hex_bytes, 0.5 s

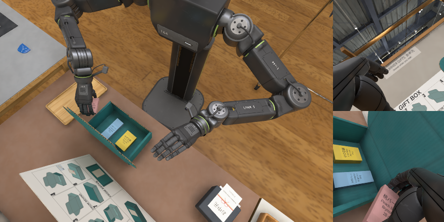R -262 740 363, 0 100 1, -4 1 -100, 65, tips 12 0 105, 18 78 105, 3 79 105, -11 78 102, -22 73 92. L 20 553 134, -69 50 -53, 39 87 30, 81, tips 13 10 103, 18 -89 104, 3 -90 105, -10 -90 102, -24 -88 86. Base. Camera 861, 5 91 42, 100 -6 0

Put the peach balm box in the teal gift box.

C82ADD81B7F77F8C5560B8147FF8008008008008008008008027F08098008008007FB802800800800800000800800800800800800800800800800800800800800800800800800
